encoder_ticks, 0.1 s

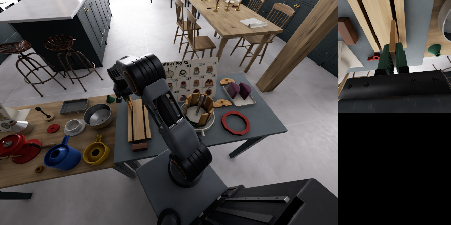R joints -7 40 86 0 54 28, 580 60 932, 0 0 -100, 37 93 0, 9. Torso joints 505. Base. Camera 1 127 1522, 48 -31 -82, -55 -84 0
1973,2500,3025,2048,2665,2372,9,505,0,0,2048

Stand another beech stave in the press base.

1995,2419,3087,2049,2685,2311,0,505,0,0,2048
